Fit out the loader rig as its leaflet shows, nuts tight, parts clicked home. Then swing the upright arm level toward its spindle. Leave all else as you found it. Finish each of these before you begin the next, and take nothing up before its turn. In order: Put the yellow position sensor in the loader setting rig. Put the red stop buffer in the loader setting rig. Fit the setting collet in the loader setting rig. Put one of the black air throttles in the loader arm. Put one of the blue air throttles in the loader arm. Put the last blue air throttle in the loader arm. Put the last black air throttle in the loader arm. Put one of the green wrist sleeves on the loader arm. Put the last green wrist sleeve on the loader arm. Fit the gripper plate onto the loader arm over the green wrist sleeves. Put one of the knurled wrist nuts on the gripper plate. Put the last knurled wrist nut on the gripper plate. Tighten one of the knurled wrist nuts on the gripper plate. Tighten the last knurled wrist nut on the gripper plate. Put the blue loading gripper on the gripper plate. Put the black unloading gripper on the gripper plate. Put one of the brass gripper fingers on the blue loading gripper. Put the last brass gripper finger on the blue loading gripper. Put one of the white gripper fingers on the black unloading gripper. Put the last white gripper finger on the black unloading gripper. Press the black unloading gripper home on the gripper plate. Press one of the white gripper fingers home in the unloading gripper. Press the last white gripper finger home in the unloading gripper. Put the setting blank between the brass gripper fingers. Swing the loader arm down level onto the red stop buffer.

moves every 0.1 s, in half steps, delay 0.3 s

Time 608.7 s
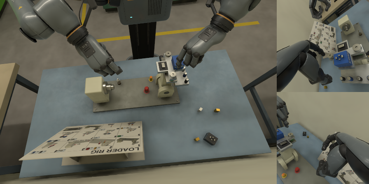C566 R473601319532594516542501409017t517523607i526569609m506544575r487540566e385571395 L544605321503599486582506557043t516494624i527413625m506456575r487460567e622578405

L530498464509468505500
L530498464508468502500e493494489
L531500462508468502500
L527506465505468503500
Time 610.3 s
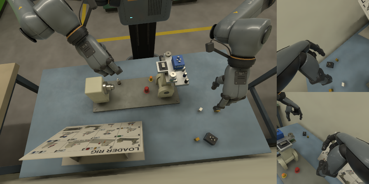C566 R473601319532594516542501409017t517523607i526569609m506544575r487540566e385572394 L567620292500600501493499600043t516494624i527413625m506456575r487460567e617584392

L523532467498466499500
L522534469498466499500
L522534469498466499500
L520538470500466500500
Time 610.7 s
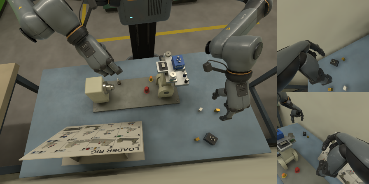C566 R473601319532594516542501409017t517523607i526569609m506544575r487540566e385572394 L572627285500600501468499595043t516494624i527413625m506456575r487460567e613586386

L518542469500466500500
L514546469498466499500
L513550470499466497500
L511550469499466497500
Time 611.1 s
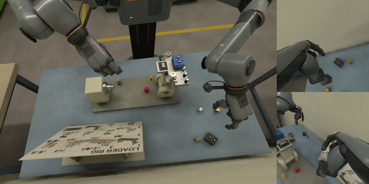C566 R473601319532594516542501409017t517523607i526569609m506544575r487540566e385572394 L576635278500600501445499583043t516494624i527413625m506456575r487460567e608591379

L512552468497466498500
L512552468497466498500e452522468
L511552469498468499500
L511548474498470499500
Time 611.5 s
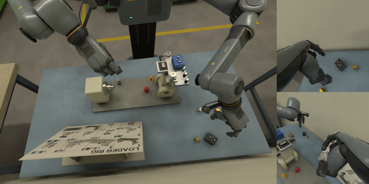C566 R473601319532594516542501409017t517523607i526569609m506544575r487540566e385572394 L579647271501600500425500566043t516494624i527413625m506456575r487460567e599597372

L509548477498476499500
L505542484498486499500
L503538490498492499500
L501532494
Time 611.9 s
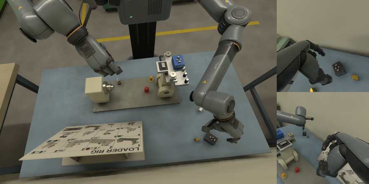C566 R473601319532594516542501409017t517523607i526569609m506544575r487540566e384571395 L581657265501600500412501548043t516494624i527413625m506456575r487460567e587602365

L500532496
L499532497
L502530497
L501520498
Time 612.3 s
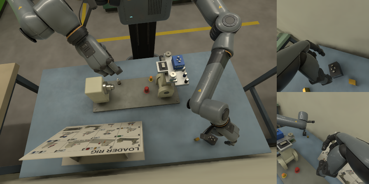C566 R473601319532594516542501409017t517523607i526569609m506544575r487540566e384571395 L582665264501600500411501545043t516494624i527413625m506456575r487460567e582606364

L498512499
hold
hold
L500500500
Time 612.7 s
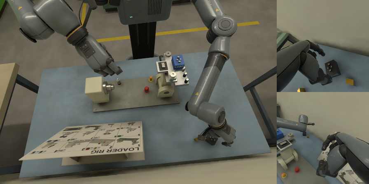C566 R473601319532594516542501409017t517523607i526569609m506544575r487540566e384571395 L582670263501600499411501545043t516494624i527413625m506456575r487460567e580609364

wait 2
L500504500
L500510500
L500516500501502498500
L498518499
L498518499
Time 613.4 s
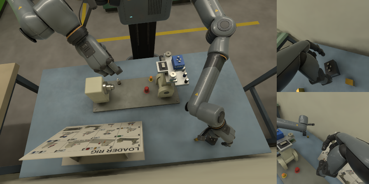C566 R473601319532593516542501409017t517523607i526569609m506544575r487540566e384571395 L582671263501600499411501545043t516494624i527413625m506456575r487460567e580610363

L500516500
L500516500
L499516502
L499516502
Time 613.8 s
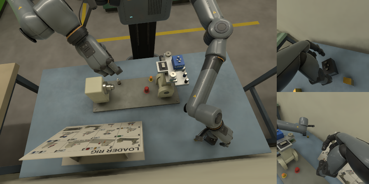C566 R473601319532593516542501409017t517523607i526569609m506544575r487540566e384571395 L582675263502600500411502546043t516494624i527413625m506456575r487460567e578612363

L500514500
L500512500
L500510500
hold
